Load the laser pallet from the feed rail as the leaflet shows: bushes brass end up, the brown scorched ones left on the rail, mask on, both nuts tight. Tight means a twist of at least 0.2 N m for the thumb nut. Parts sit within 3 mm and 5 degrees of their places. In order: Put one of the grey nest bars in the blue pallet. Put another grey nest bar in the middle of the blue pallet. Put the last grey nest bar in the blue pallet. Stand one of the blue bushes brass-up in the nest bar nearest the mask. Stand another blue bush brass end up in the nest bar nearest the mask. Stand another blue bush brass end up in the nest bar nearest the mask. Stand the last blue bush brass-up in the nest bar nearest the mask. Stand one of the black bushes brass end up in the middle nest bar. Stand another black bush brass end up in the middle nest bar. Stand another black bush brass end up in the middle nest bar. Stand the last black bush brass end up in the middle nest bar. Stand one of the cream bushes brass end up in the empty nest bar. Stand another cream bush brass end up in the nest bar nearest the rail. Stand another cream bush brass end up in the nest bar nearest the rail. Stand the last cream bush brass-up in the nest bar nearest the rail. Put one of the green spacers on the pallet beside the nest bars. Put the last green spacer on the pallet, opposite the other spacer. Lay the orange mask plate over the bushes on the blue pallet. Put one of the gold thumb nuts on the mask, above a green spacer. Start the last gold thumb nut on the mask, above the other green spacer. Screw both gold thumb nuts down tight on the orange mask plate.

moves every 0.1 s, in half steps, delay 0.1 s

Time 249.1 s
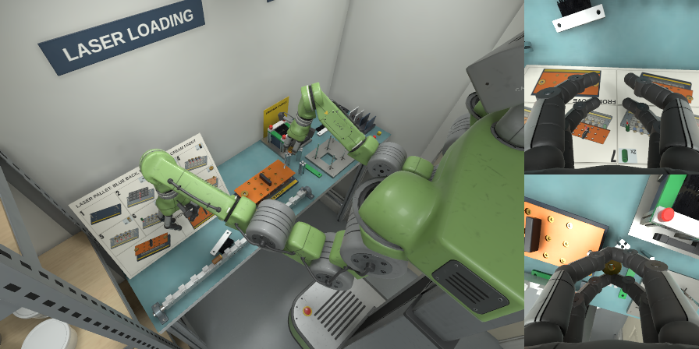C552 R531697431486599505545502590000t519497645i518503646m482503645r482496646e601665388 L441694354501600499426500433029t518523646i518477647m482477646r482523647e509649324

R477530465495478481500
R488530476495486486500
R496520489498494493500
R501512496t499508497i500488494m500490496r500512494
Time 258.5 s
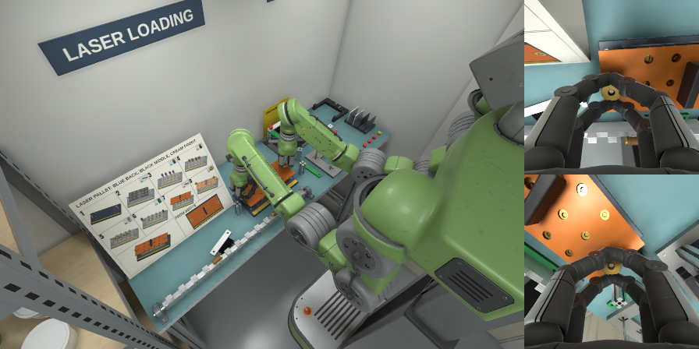C552 R526708423499600500500500600000t519496647i518503646m482504645r482498645e590673389 L488709389500600500582500557000t519502644i518495646m482497644r482504646e535662330

Rt499509495i500489495m500490495r500509496 Lt499493496i500517491m500514493r500483490
Rt499514493i500485492m500486492r500514493 Lt499491496i500519490m500516492r500481490
R502500501500498500500t499511494i500487493m500488494r500511494 L503496500500496500500t499493496i500516491m500513493r500484491
R502500501500492500500t499503497i500496497m500497498r500502498 L503496500500490500500t499500499i500506496m500504497r500494496
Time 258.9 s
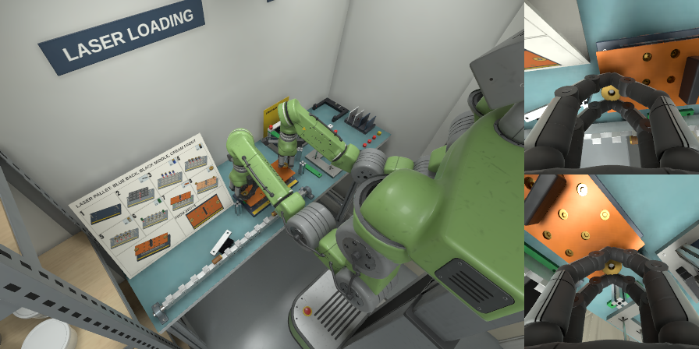C552 R526708423499600500500500600000t519496647i518504646m482504645r482498645e590673389 L488709389500600499584500555000t519503644i518496646m482497645r482503646e535662330

R503500500500464500500t499493499i500506500m500507501r500492501 L502494501502464501500t499508502i500494500m500493501r500506500
R503500500500422500500t499490500i500510501m500511502r500489502 L503490500502422501500t500511502i500490501m500489502r500511501
R503500500500394500500t499489501i500512502m500513502r500488502 L503488500500394500500t500511502i500488502m500489502r500513502
R503500500500388500500t500492501i500510502m500509502r500491502 L503492500500386500500i500489502m500492501r500511501
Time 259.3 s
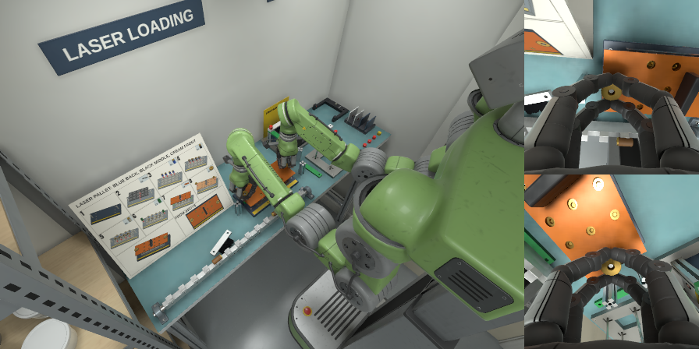C552 R526709424499600500470500595000t518491646i518508645m482508645r482492645e591672389 L488708389500600500563500578000t518509646i518493645m482491646r482507646e535663330

R501498498502386501500i500503501m500503501r500497501 L501496498500384500500t500501500i500495501m500497500r500504500
R501498498502386501500t501500500r500501500e501494498 L501498498500386500500t500499500i500499500m500501500r500501500e496506505
R501498498500386500500t500502500i500498500m500499500e499498502 L503498500500386500500i500502500r500498500e498498503
R503498500501386498500e496498505 L503498500500386500500m500501500e498498503
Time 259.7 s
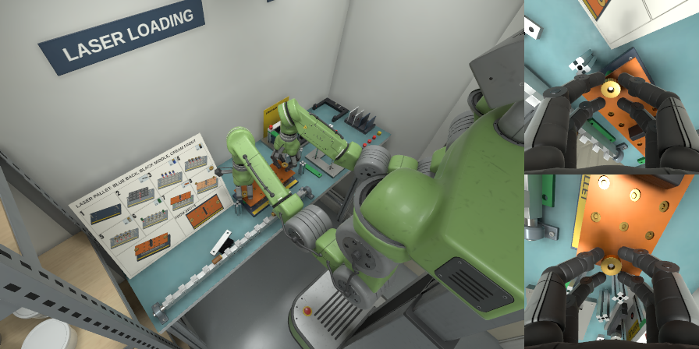C552 R526709424499600500408499538016t519484647i518515647m482515647r482485647e592669388 L488707389500600500481500598014t519515646i518484647m482485647r482516646e534666331

R503498500500386500500e496500502 L501498498500386500500e498498503
R501498498500386500500e496500505 L501500498500386500500e498498503
R501498498502386501500 L503500500500386500500
R501498498502386501500e501496498 L503498500500386500500e498500503
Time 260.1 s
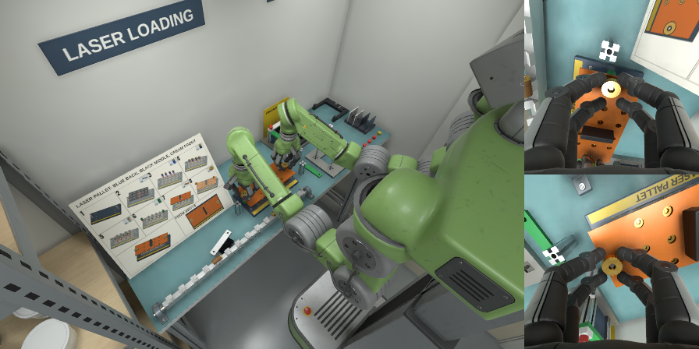C552 R526709424500600500411499454012t518486647i518514647m482515647r482486647e591669389 L488707389500600500412500548012t519514646i518486647m482486647r482514646e534666331

R503500500500386500500e499502502 L501498498498386499500e498494503
R503498500500386500500e498504503 L502498497498386499500e498496503
R503498500503386500500e498504503 L501500498500386500500e499500502
R501498498502386501500e498502499 L503498500499386502500e499500502
